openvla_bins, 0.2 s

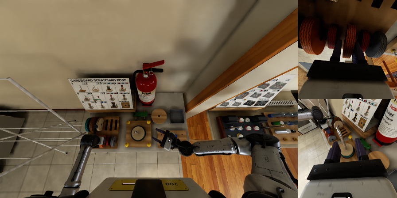R 43 212 594, -86 -30 41, 44 -83 33, 42. L -378 335 788, -1 41 91, 100 -1 1, 30. Base. Head 0 69. Camera 913, 0 -36 -93

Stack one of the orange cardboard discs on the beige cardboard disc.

128 128 128 128 128 128 114 128 128 127 128 129 128 69 128 128 128 128 128
